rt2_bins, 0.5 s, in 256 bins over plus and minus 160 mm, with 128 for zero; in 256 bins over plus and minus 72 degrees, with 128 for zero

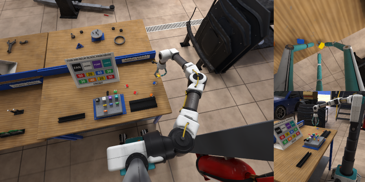R 653 -348 44, 0 0 -100, 51 -86 0, 46, tips 0 -29 199, 25 14 199, -26 15 199. Base. Camera 37 -21 1133, 40 -7 -91, -18 -98 0

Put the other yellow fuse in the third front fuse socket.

0 129 132 114 128 128 125 188 128 128 128 128 128 128 128 128 128 128 128 128
